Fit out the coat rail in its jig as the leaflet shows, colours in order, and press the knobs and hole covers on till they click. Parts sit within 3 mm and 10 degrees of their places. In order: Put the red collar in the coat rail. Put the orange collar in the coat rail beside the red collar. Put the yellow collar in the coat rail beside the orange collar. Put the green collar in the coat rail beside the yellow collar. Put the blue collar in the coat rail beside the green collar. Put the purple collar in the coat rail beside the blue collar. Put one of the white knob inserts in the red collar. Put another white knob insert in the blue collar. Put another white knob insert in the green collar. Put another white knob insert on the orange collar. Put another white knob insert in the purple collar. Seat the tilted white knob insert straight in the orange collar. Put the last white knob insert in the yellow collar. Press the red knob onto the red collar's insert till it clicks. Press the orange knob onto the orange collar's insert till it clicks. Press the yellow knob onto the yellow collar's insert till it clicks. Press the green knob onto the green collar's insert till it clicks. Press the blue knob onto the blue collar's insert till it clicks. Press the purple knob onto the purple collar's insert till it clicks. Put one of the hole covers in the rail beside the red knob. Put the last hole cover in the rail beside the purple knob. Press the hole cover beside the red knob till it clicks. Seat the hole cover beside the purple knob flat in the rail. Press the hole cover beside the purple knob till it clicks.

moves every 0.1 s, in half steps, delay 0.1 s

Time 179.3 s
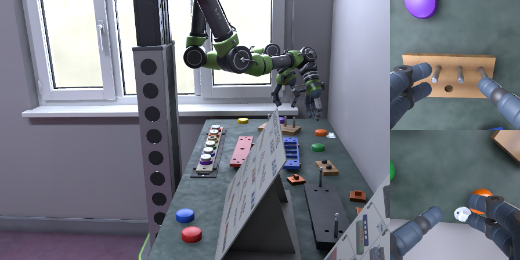C516 R617608646511599508488493599026t500478646i512521646m488521646e532543620 L598606693500600499579500439050t500534645i512467647m488468646e498550713

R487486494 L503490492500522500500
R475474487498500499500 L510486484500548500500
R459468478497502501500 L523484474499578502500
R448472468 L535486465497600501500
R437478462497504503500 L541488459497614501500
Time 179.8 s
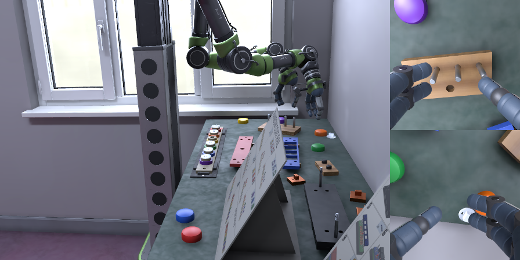C516 R615606644510599507486494599027t500477646i512521646m488522646e531544619 L599605691499600500565500424050t500534645i512467647m488468646e502551713

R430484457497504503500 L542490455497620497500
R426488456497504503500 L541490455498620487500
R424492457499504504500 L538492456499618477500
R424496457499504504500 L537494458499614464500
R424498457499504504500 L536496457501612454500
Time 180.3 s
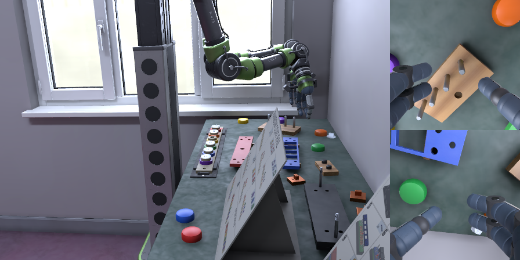C516 R602603636508600505489496599027t500477646i512521646m488522646e518549613 L608603683504600499493500400050t500534645i512467647m488468646e521551711

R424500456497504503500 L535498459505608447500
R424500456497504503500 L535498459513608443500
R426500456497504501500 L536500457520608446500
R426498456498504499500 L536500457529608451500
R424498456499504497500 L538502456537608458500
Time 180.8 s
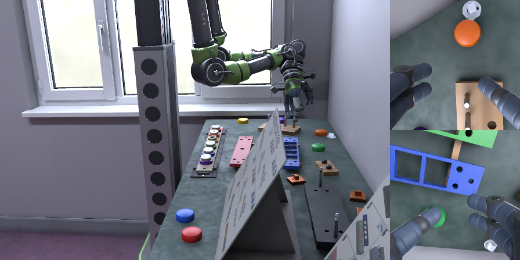C516 R588603628506600503492497600027t500477646i512521646m488522646e505551606 L616603675534594491429519432050t500534645i512467647m488468646e524551709

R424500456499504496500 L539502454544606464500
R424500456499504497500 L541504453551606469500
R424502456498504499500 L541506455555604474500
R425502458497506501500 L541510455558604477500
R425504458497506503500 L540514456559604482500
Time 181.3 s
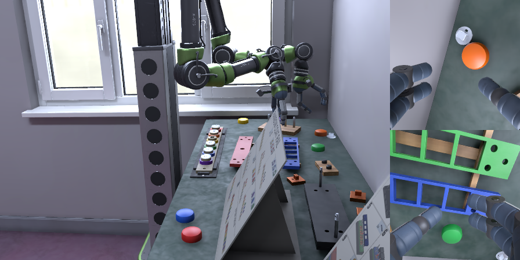C516 R573603619508600503494498600027t500477646i512521646m488522646e490551599 L624604666549586486413550503050t500534645i512467647m488468646e532550705

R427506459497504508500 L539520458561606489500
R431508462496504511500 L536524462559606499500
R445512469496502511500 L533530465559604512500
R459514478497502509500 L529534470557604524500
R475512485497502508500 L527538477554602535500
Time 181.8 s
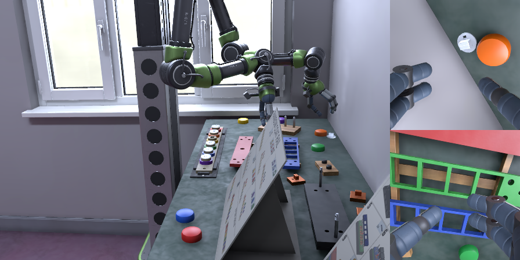C516 R560604611503600500497500600027t500477646i512521646m488522646e478549594 L632608658544589487446538575050t500534645i512467647m488468646e542546695

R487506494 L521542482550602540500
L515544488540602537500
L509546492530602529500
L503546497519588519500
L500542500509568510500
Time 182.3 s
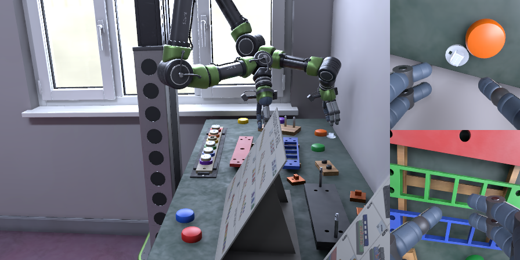C516 R557606609500600499498501600027t500477646i512521646m488522646e477549594 L636617654515599496506504600050t500534645i512467647m488468646e556537684

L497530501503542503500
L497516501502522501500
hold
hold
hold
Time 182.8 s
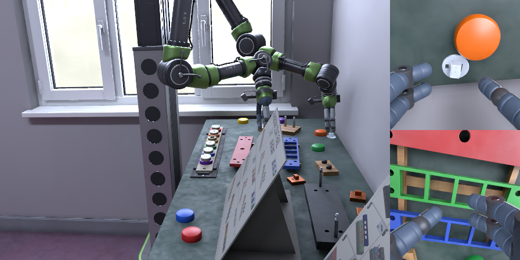C516 R557606609500600499498501600027t500477646i512521646m488522646e477549594 L636623654509599496536500593050t500534645i512467647m488468646e556537684

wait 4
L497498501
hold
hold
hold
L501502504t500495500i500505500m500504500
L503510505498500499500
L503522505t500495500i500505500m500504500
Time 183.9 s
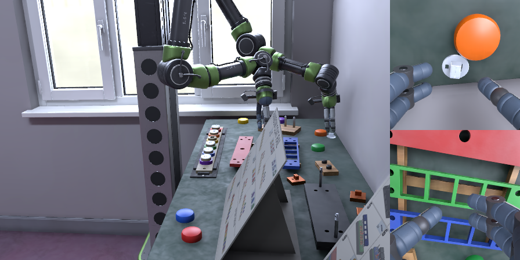C516 R557606609500600499498501600027t500477646i512521646m488522646e477549594 L636623654510599496537500593047t500532646i512469647m488469646e556537684

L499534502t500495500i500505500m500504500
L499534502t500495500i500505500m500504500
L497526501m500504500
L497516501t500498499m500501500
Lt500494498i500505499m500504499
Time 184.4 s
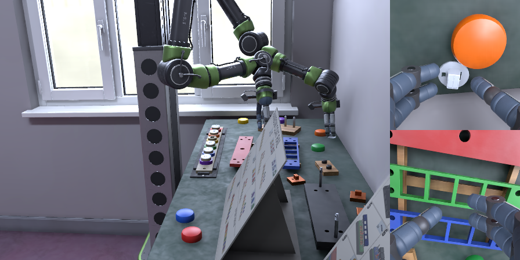C516 R557606609500600499498501600027t500477646i512521646m488522646e477549594 L637629654510599496537500593033t500525646i512476647m488475646e559536683

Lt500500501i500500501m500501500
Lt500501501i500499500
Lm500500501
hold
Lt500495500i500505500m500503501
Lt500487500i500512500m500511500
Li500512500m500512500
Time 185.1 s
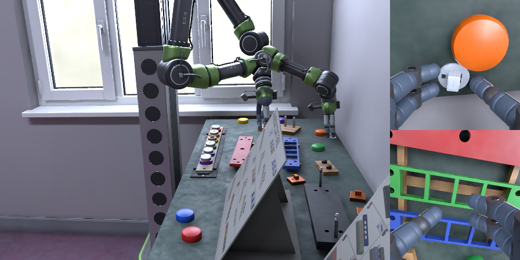C516 R557606609500600499498501600027t500477646i512521646m488522646e477549594 L637630654510599496537500593031t500524646i512477647m488476647e560535682

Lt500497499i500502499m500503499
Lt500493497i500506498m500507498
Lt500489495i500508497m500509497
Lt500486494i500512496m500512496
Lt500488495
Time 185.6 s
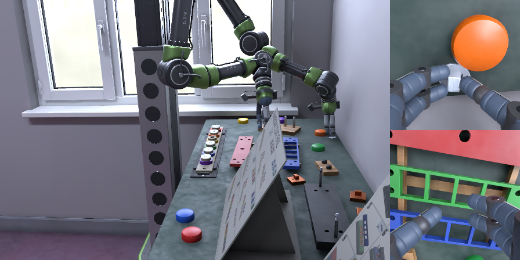C516 R557606609500600499498501600027t500477646i512521646m488522646e477549594 L637630654510599496537500593009t500512644i512487646m488486646e560535682

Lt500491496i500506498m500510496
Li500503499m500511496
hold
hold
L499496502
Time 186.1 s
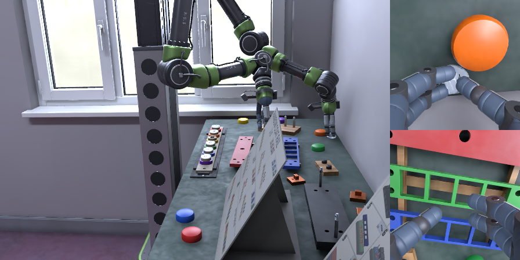C516 R557606609500600499498501600027t500477646i512521646m488522646e477549594 L637630654510599496537500593003t500510643i512492644m488487646e560535682

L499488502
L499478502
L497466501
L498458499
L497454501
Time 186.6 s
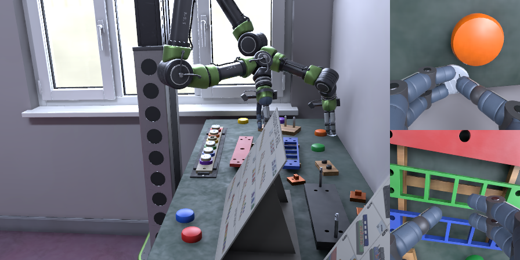C516 R557606609500600499498501600027t500477646i512521646m488522646e477549594 L637626655510599496537500593003t500510643i512492644m488487646e558536683

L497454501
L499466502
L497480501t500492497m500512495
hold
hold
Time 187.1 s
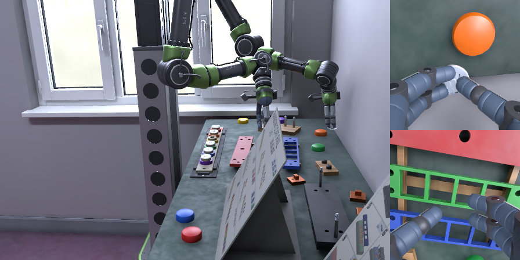C516 R557606609500600499498501600027t500477646i512521646m488522646e477549594 L636620655510599496537500593003t500510643i512492644m488487646e555539685

hold
hold
R511474504501496496500t500492499i500509500m500508500 L500472500499500502500
R527446507503492492500t500489499i500512500m500511500 L494448498496502505500
R546408513507488485500t500490500 L471430492484512522500
R557392519514486484500m500506500 L439436486468520538500
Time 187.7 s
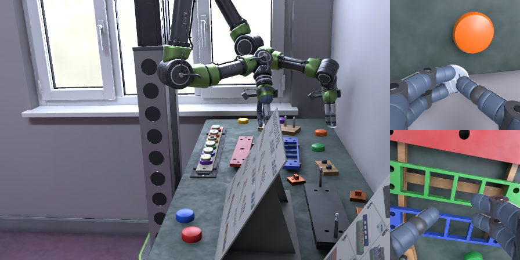C516 R559603609502600500497500600038t500472645i512527646m488527646e477549594 L636616654509599495537501593003t500510643i512492644m488487646e554539686

R561414537537490491500 L413462477452532554500
R559456556562500504500 L398490470438538557500
R546512570583514515500 L394510464428542558500
R533550577595528526500 L398514459419542553500
R526560574600540529500 L407502458413538545500
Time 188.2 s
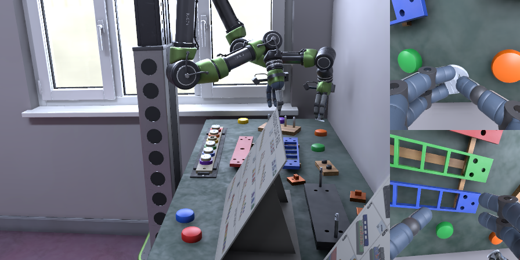C516 R570590618504596527494473596049t500466646i512533646m488532646e485551599 L620610649475591468547541578003t500510643i512492644m488487646e550543693

R526550568602548530500 L415488459406534536500i500503500m500513495
R533528553600554527500 L428468463401528524500
R542506539599560527500 L441454468398520514500
R554486520597564524500 L457440477395512505500
R563470502595566524500 L473430487396504497500
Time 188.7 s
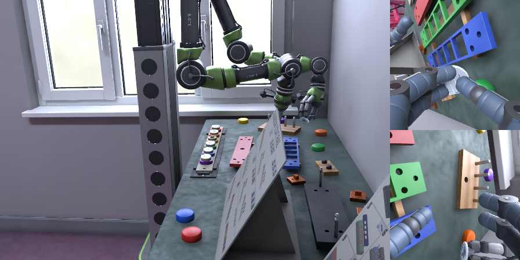C516 R576598632506559581528421555049t500466646i512533646m488533646e491551603 L604607640445550433546585526003t500509643i512493645m488487646e546546701

R568458479592566520500 L492422499398494489500t500493498i500501500
R570452460587564519500 L506420508405486483500
R561456451573556514500 L514430515420482481500i500500499m500512495
R549462453556544510500 L515446518438480483500t500494498m500510496
R530476466534528505500 L510466514461486489500t500495498i500499500m500509496
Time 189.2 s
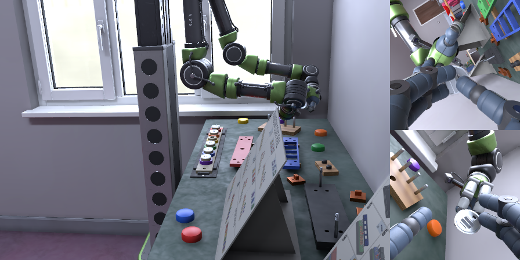C516 R590590629540507591550414485049t500466646i512533646m488533646e496552602 L602591639448502415552580471003t500510644i512492645m488488646e541548706

L506482508t500496499i500498501
L501492503492496499500t500496498
L499496502t500497499i500498501m500508497
Lt500498499i500498501m500506498
R497498501 Lt500499500i500500499m500504499
